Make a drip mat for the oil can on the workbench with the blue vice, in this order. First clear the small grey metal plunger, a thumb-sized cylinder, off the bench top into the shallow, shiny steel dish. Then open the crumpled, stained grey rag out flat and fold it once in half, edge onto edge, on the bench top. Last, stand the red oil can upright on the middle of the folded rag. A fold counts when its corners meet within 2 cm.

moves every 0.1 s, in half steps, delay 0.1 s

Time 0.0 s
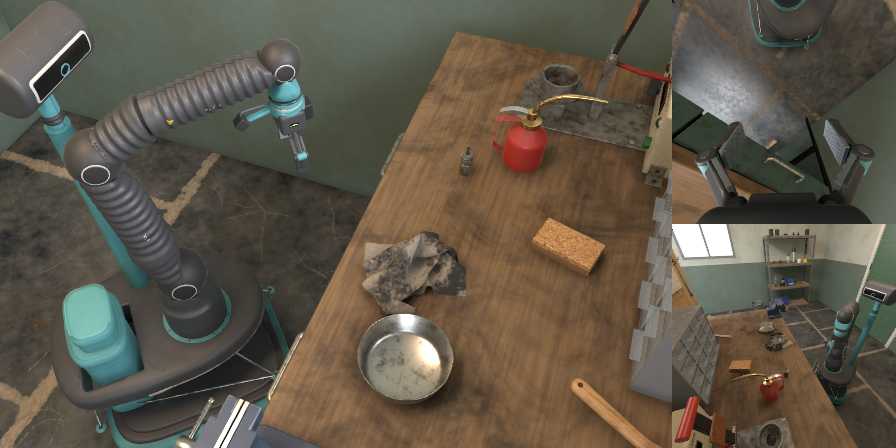C552 R466743489500600500462500593096e377713461

hold
R500494500
R500480500e500482500
R500464500e500464500
R500452500e500454500
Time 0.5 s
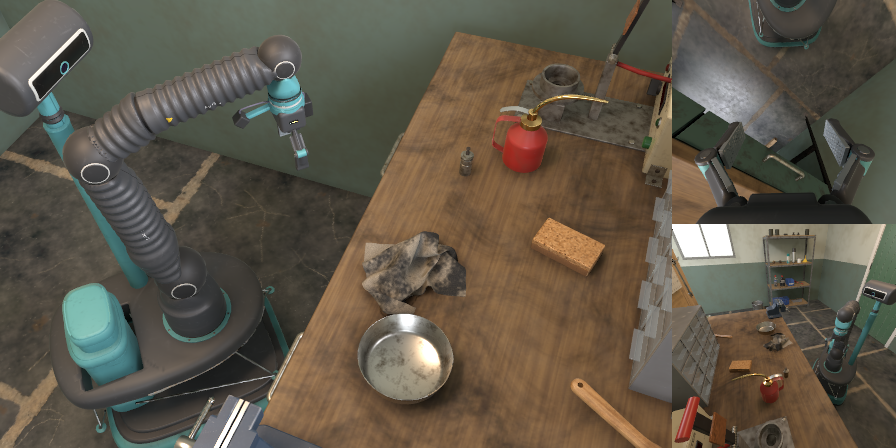C552 R466740489500600500462500592096e378712461

R500448500e503456500
R500452500e501458501
R500460500e500458500
R500468500e497458500
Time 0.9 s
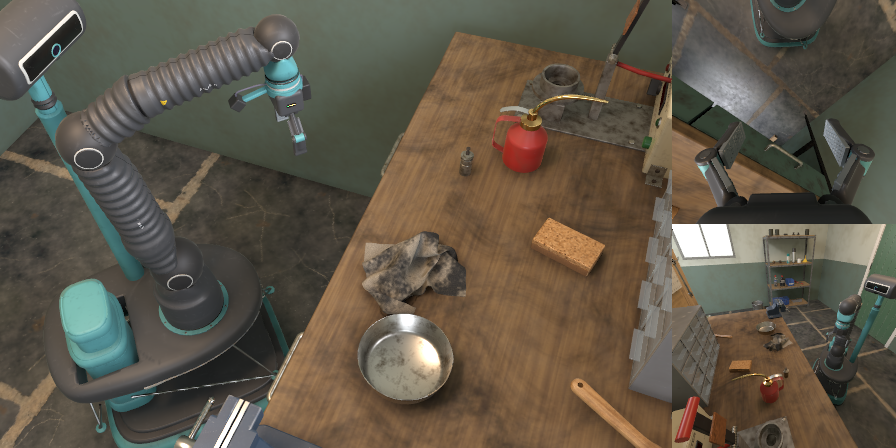C552 R466729489500600500462500592096e378702461

R500482500e496470499
hold
hold
hold
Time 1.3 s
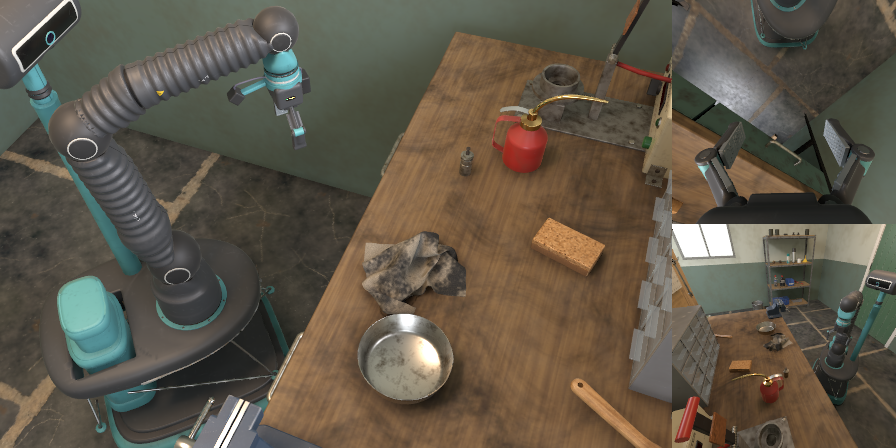C552 R466726489500600500462500592096e377696461

hold
hold
R521496497500502497464
R545490492501504496500
R572486489501508496500
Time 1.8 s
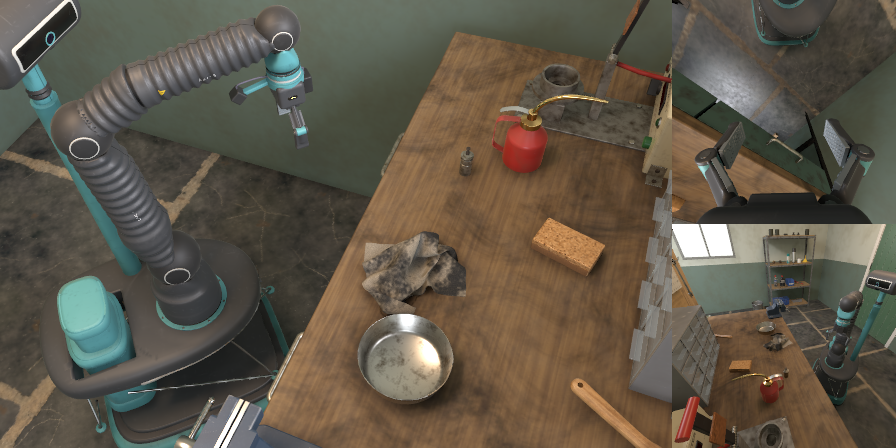C552 R468726488502600500463501593096e378696461

R587484487501510493500
R600484488501512490500
R601484486501512490500
R604486486501512490500
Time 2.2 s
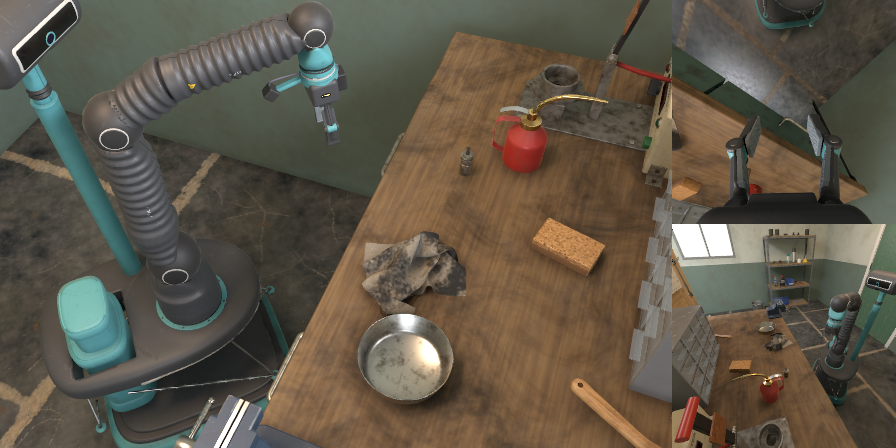C552 R487722485506600501470501595060e392695466

R605488484501512490500
R604490486501512490500
R604492486502510489500
R604492486502510489500
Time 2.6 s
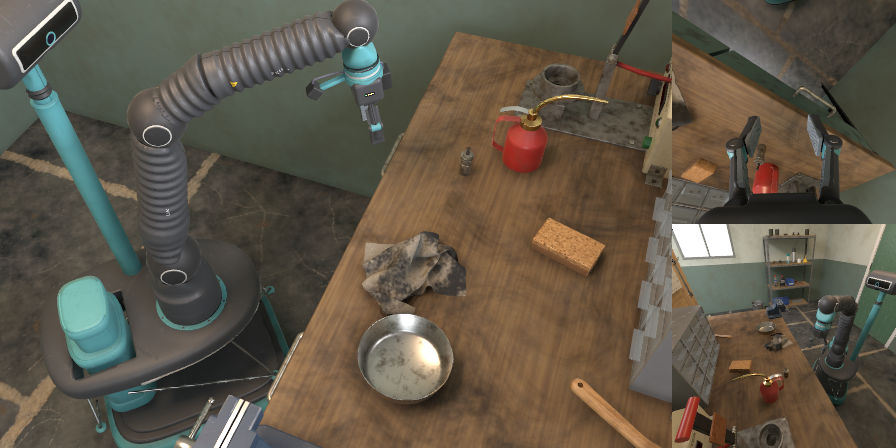C552 R509720482512599501478502598060e410697468

R605494484502512489500
R607496486502512489500
R604496486502512489500
R600498488504510490500
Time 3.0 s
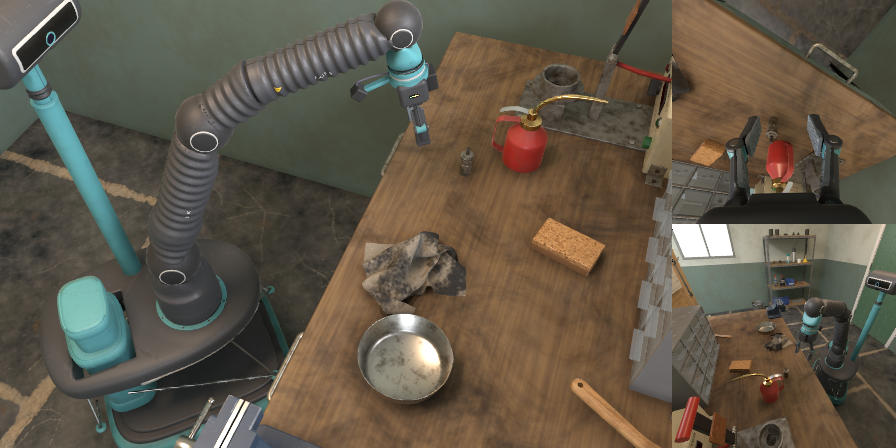C552 R531718479520598502486501599060e430702470

R591500488502510491500
R570502491501508493500
R545502495
R521498497501502496500
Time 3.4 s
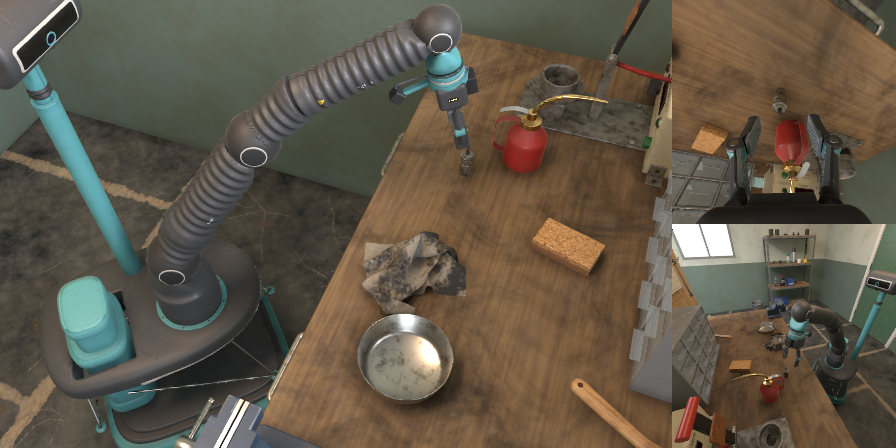C552 R547718476525597502493500600060e451713470

hold
hold
hold
R504522498
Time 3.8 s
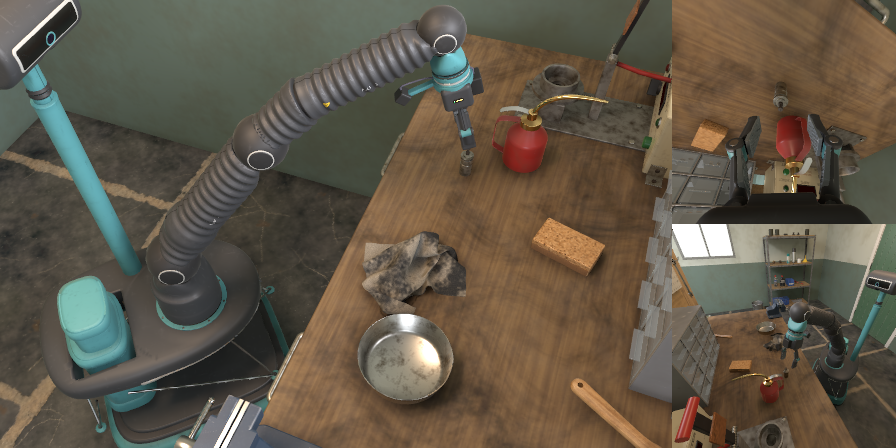C552 R549718476526597502493500600060e454715470

R508546497
R510564495
R510568495
R510560495
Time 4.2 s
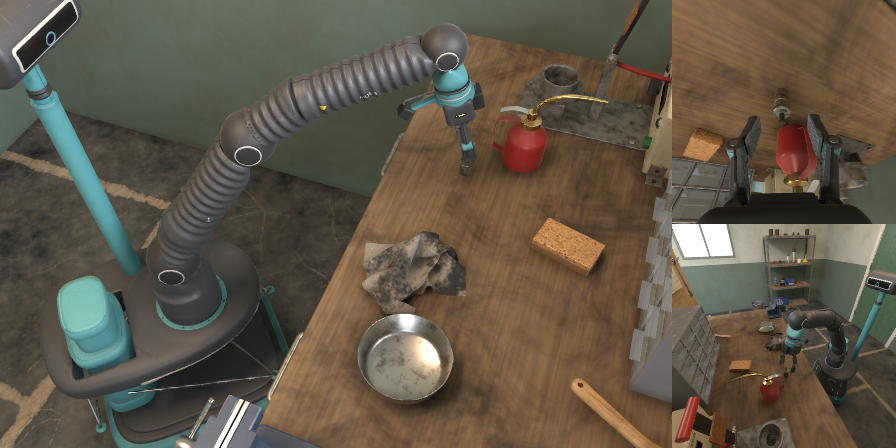C552 R551728476526597502493500600060e449712469

R510548498
R508538500
R508530500
R506516500
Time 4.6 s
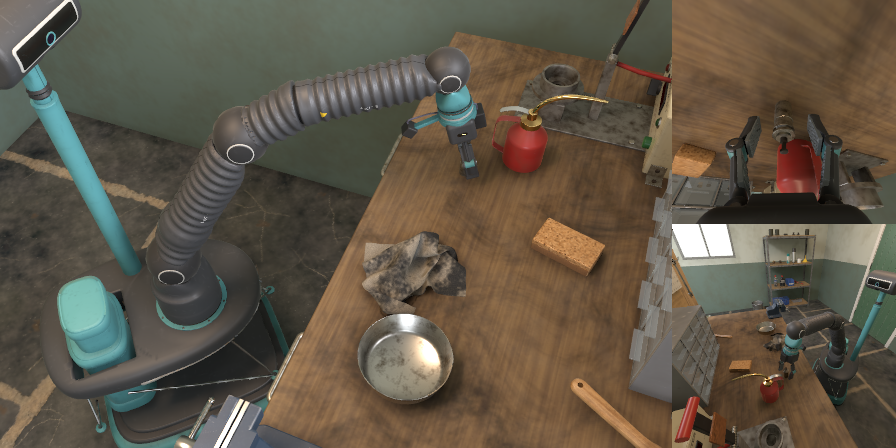C552 R553738475526597502493500600060e446710469

hold
hold
R499500499500500500460
R499500499500500500460
R500500500500500500460
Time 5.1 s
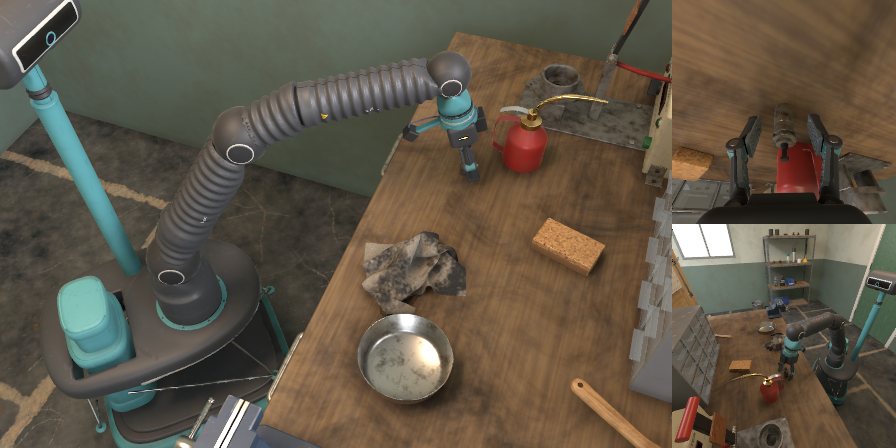C552 R553740475526597502493500600060e446710469

R500500500500500500460
R500500500500500500460
R500498500500500500477
hold
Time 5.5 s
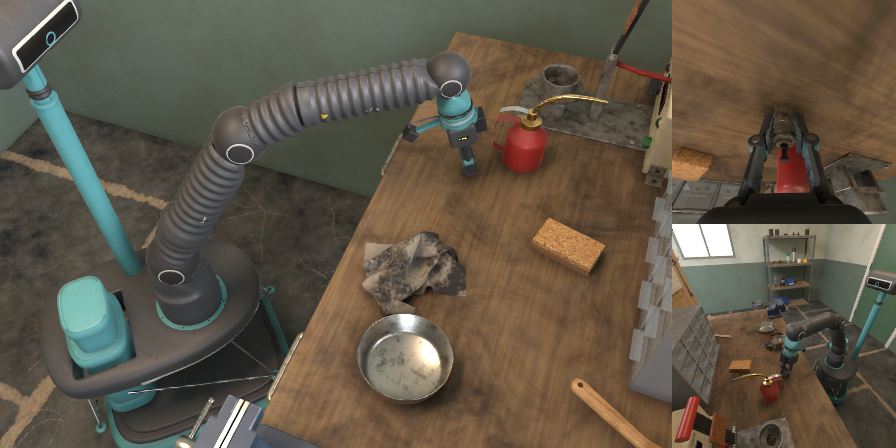C552 R553740475526597502493500600023e446710469

hold
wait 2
R499478501
R499454499
R497436495500502500500
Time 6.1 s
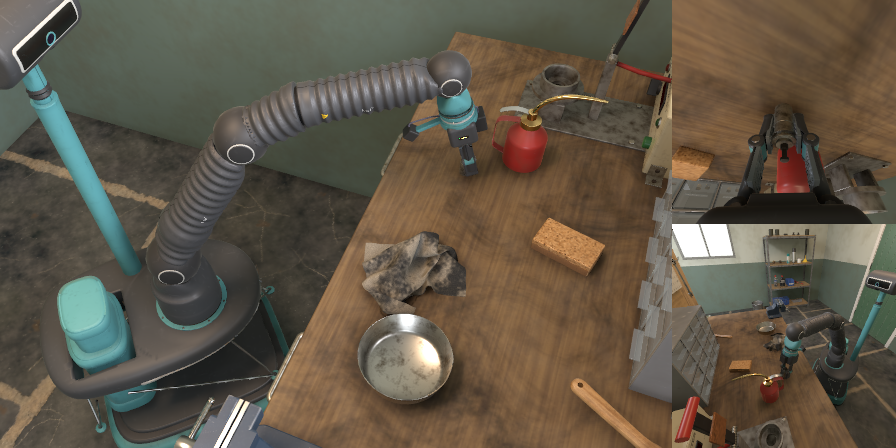C552 R553738475526597502493500600023e446710469

R495432485
R487440461500508500500
R477458433500514503500
R470476414500518503500
